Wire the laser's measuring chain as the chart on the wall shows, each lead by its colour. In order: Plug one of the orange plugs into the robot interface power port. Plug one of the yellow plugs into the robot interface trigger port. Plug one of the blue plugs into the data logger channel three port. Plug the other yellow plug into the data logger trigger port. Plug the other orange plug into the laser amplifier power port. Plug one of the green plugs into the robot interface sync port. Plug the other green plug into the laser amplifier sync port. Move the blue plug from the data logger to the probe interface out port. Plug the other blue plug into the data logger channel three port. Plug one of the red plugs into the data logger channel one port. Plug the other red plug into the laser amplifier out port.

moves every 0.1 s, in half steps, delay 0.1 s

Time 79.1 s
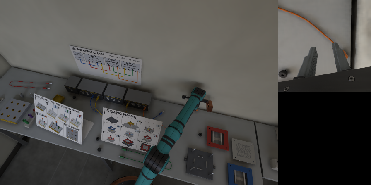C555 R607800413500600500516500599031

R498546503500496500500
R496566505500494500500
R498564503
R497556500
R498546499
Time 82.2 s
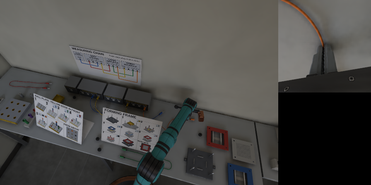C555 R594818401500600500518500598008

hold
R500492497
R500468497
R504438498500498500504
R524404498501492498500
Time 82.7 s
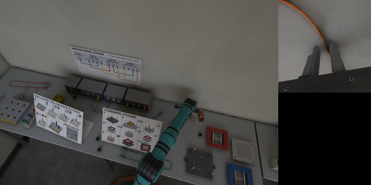C555 R594817401500600500518500598020

R551388495500484500507
R582398492500474500500
R597426491500468500500
R580474491500472500500
R549512493500482500500
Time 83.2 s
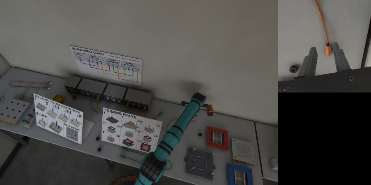C555 R606797401500600500505500600031

R519522494
hold
hold
R498498499
hold
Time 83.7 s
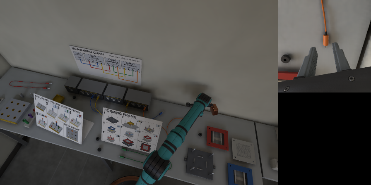C555 R613799400500600500497500600031

R500500500500504500500
R504518501500518500500
R509538501500534500500
R509562501500536500500
R507574500501530498500
R501576498
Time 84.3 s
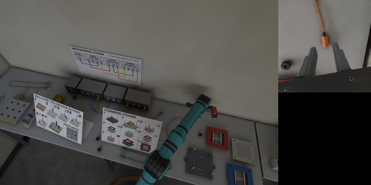C555 R614805401499600500513500599031

R500566497
R498542499500502500500
R498518499500500500469
hold
hold
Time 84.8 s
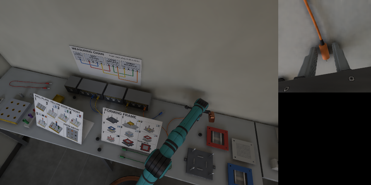C555 R615818401500600500520500598021

hold
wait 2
R498466499
R492434497500498500500
R466400495500482500500
R433388494500464500500
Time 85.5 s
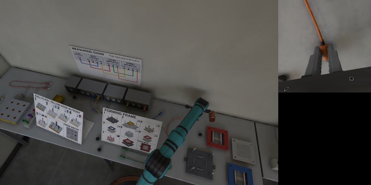C555 R615814401500600500519500598013

R395392496500446500500
R370408495500436500500
R355424499500436500500
R348436502500442500500
R344444508500452500500
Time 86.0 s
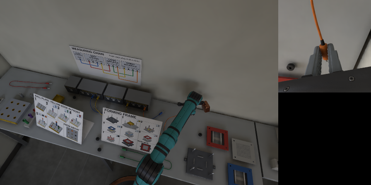C555 R597795400500600500487500599013

R341450512500460503500
R342454514500468503500
R341456516500472503500
R341458516500476500500
R340458518500478500500
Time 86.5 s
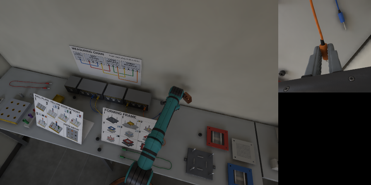C555 R560783403501600500453500588013

R340458520502480501500
R340458520500480503500
R340460520500480503500
R338460519500478503500
R337464521502478501500
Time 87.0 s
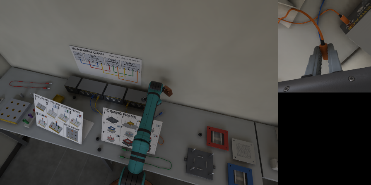C555 R526774407501600500439501579013

R339468522502478501500
R338478526500474503500
R340490530500472503500
R343512537499466502500
R348534543499460502500
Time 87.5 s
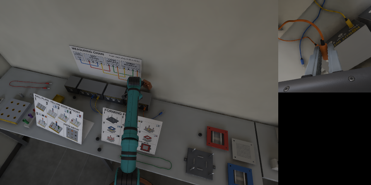C555 R491768412501600501425500566013

R367566552499454502500
R387596554499452502500
R413618553500456503500
R433626545500462503500
R454618533502472501500
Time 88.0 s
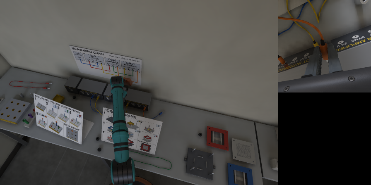C555 R463783423501600499408501538013

R473602520502482501500
R486584509
R496564502
R500540500
R501518498
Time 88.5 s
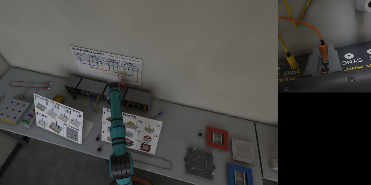C555 R457805427500600500403500525013

hold
hold
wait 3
R504498498
hold
hold
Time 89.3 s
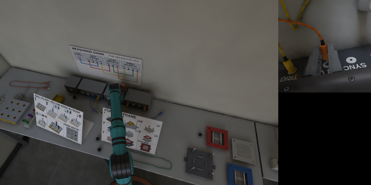C555 R457807427500600500403500525013

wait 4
R502498501
R502498504
R504498508
R505498511
R505498511
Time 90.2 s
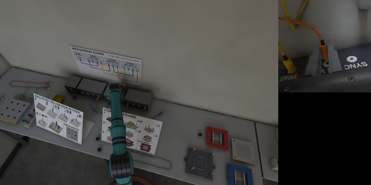C555 R457808428500600500403500525013

R505498511
R503496512
R503496512
R504496515
R504496515
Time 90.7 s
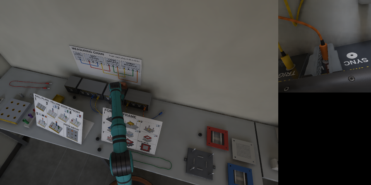C555 R458808430500600499403500526013

R504496515
R502496511
hold
hold
R500496503
R500496500504498501520
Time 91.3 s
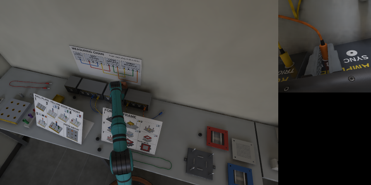C555 R458808431500600498403500526013

R500496497
hold
R501496496503500500500
R500492497
R500468497
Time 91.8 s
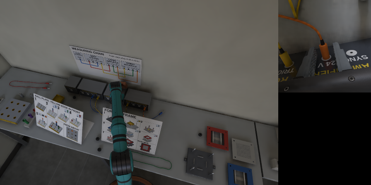C555 R459808432500600500403500525033

R501436496500498500500
R502396487500490500500
R505368476500482500500
R508352464500472500500
R510346455500466500500
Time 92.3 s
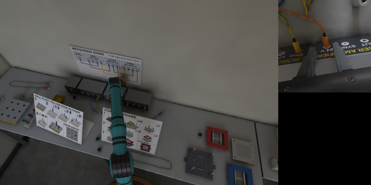C555 R459790429500600500402500518033

R511348451503460500500
R511348444504458501497
R513358431507454500500
R517368414510452500500
R523388393513450499500
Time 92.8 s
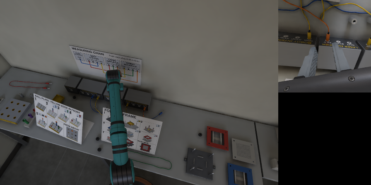C555 R461758418500600503401500487030

R527410374513450499500
R529436361511452498500
R529458351508454496497
R530482345504456495500
R532500343499456494500
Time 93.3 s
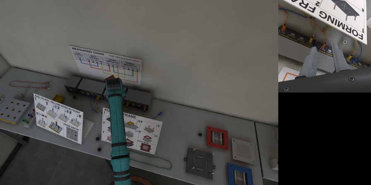C555 R467742389498599512412504452027

R532522343495454494500
R530540349492452494500
R527566359488452496500
R525590373486452495497
R520614394486452495500
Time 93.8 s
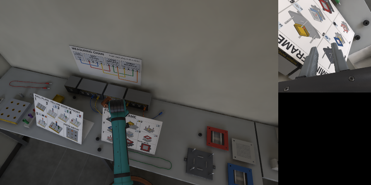C555 R473750357499600507435504424027

R516630413488454496500
R513642431491456499500
R510646441496460499500
R509642450499464502500
R508632459500470500500
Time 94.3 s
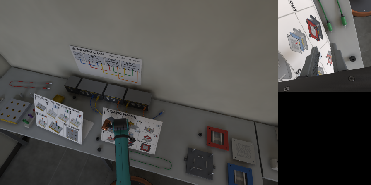C555 R477780340500600500464500407024

R505608472500480500500
R503580485500488500500
R502544494
hold
hold
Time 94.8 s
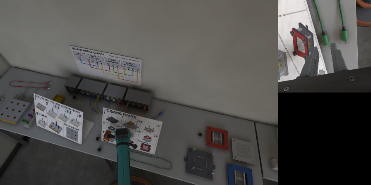C555 R478799336500600500476500403024

R500498497
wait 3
R494528498500498500500
R488556499
R487578498500496500500
R488576499
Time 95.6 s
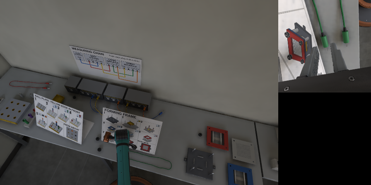C555 R476805336500600500476500403024

R494568498
R497554498
R500534497
R500514497500500500475
R500502500
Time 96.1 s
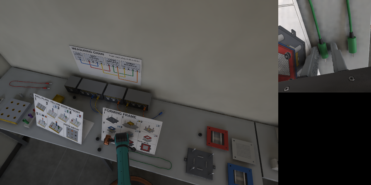C555 R475818336500600500477500403024

R500498503
hold
R502498501
hold
hold
hold
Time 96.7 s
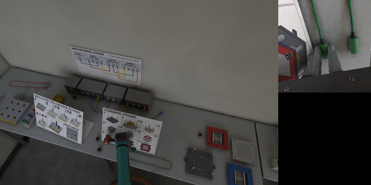C555 R476818337500600500477500403013

hold
R500468497
R504436495500502500500
R524400488500508500500
R550382479500516500500
R581378470500524500500
R603386463500530500500
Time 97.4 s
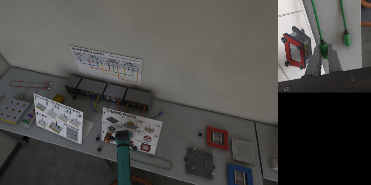C555 R479804335500600500473500404013

R618396459498534499500
R624400458500536497500
R628402466500536497500
R632406477500536497500
R637412495498538496500
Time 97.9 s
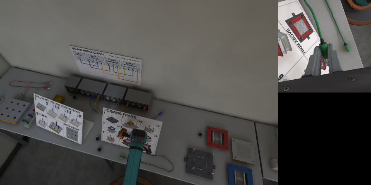C555 R503781328498600501451500413013

R638418513498540496500
R640424534501540496500
R640432552501540496500
R637442569502538497500
R630452586502538497500
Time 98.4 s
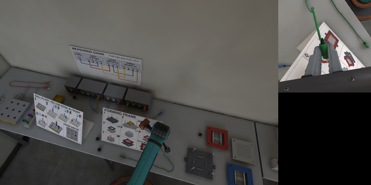C555 R529765330499600501430500429013

R616464606502540497500
R597474622502542497500
R561490638501546498500
R521506648500546500500
R477524648500544500500
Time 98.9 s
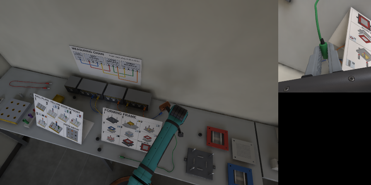C555 R555755354501600502410502456013

R443536641499540502500
R417544630500536503500
R402550619500532503500
R394554613499532502500
R389558607499530502500
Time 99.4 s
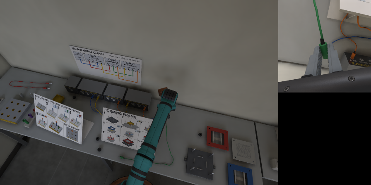C555 R544763384501600501401501484013

R386564603499532502500
R384570596502532501500
R380578584502532501500
R378584570502530501500
R387596554502528501500
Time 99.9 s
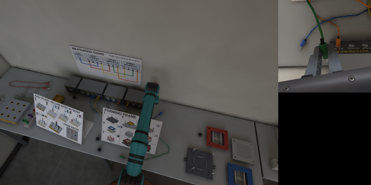C555 R521777406501600500400501508013

R402604540502524501500
R430604526502518501500
R456596517
R479580509
R490564503500502500500
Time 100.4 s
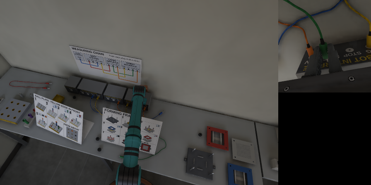C555 R502798415500600500403500524013

R497540500
R498518499
hold
hold
hold
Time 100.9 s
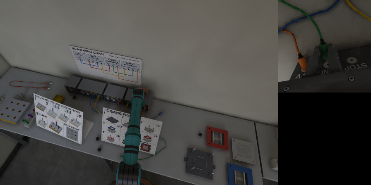C555 R501807416500600500403500525013

R500498500
R502498504
R504498508
R503498510
R503498510
R502498511
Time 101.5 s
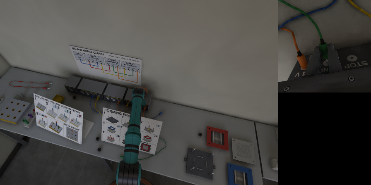C555 R501807417500600500403500525013

R502498511
R503498512
R503498512
R503498512
R502498514
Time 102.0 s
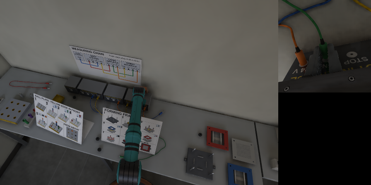C555 R502807419500600499403500525013

R503498517
R504498515
hold
hold
R499498504
R498498499504500501521
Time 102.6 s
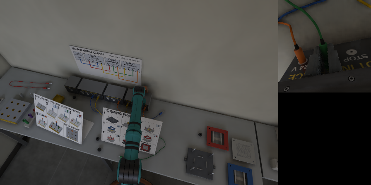C555 R502807421500600498403500525013

hold
hold
hold
R498492496
R500468497
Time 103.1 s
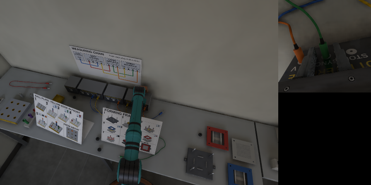C555 R502807421500600500403500525034

R499434494500498500500
R496394485500490500500
R493364475501480498500
R488348465501470498500
R487342456500464500500
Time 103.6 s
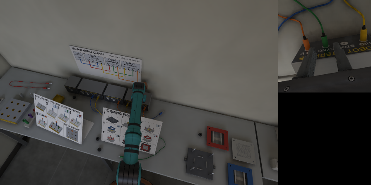C555 R501789418500600500402500518034

R485344450502460501500
R483346441506458499500
R479356426508454499500
R472370409510452497500
R467392388511450495500
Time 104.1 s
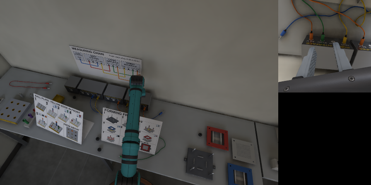C555 R498757406500600504401501487034

R462414372512450497500
R458440356510450497500
R455462350507452497500
R454484344502454497500
R454500344500456497500
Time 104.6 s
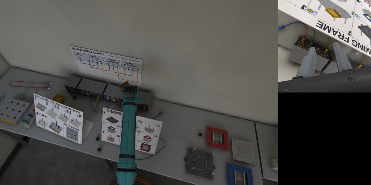C555 R489742377500599512413506451034

R456520342495456496500
R458540346491454496500
R461564356487452498500
R464588368487450498500
R469612389486452499500
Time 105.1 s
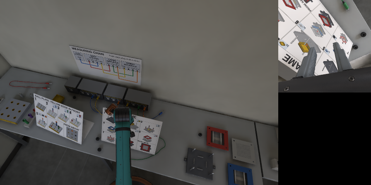C555 R480749345500600507435505424034

R475630408488454499500
R480644429491456499500
R483648441496458499500
R486646451497462500500
R489638460499468502500
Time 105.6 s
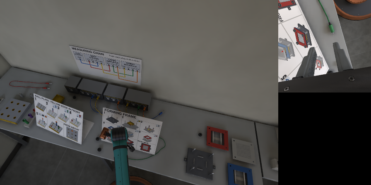C555 R475779327501600501465501406034

R493612473499480502500
R494582484499488502500
R499546492500496500500
hold
hold
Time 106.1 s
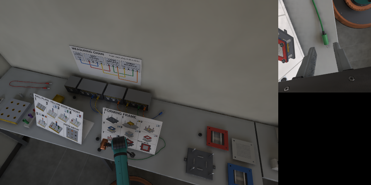C555 R474799322500600500477500403034

R500498500
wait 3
R494528501
R490556500
R489578502
R490578500
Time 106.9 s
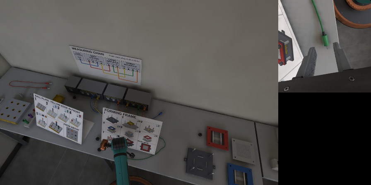C555 R473803323500600500477500403034

R493568500
R497554498
R500532500
R501516498
hold
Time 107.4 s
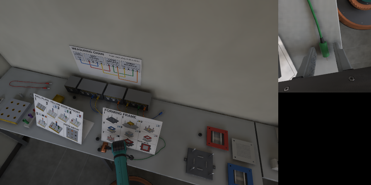C555 R472817323500600500477500403034

hold
R500498500500500500466
hold
hold
hold
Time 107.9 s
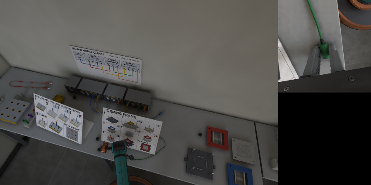C555 R472818323500600500477500403017

R500498497
hold
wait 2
R502468501
R506436502502502501500
R525398506502504501500
